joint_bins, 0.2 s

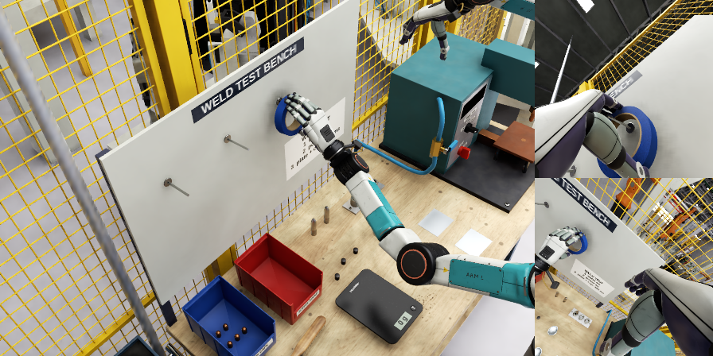R joints 124 31 -90 73 -92 87 -138, 601 -142 1597, 0 0 -100, 100 0 0, 93, tips 15 -10 122, 21 103 119, 4 105 123, -13 105 119, -28 101 98. L joints 58 9 -39 53 -99 -31 127, 821 99 1428, 99 0 -11, -11 0 -99, 93, tips 15 13 121, 21 -102 120, 4 -105 123, -13 -102 120, -28 -97 101. Torso joints 681. Camera 63 929 2334, 51 -47 -72, -73 -68 -7

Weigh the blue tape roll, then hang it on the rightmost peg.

128 128 128 128 128 128 128 255 128 128 128 128 128 128 128 128 128 128 128 128 128 128 128 128 128 128 128 128 128 128 235 128 128 128 128 127 128 128 128 128 128 128 128 128 128 128 128
